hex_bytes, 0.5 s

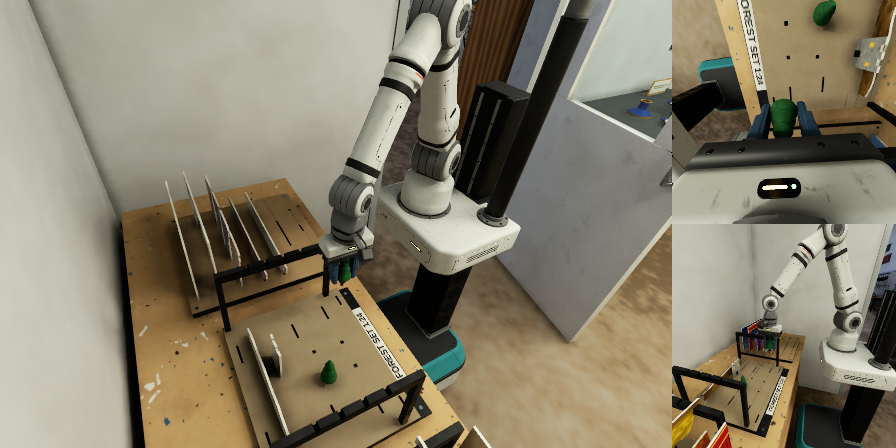R 51 627 583, 0 100 1, -89 0 -45, 37. Base. Camera 816, 4 63 77, 100 -6 0

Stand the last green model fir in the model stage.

A3189DD14800800800FFF800800800
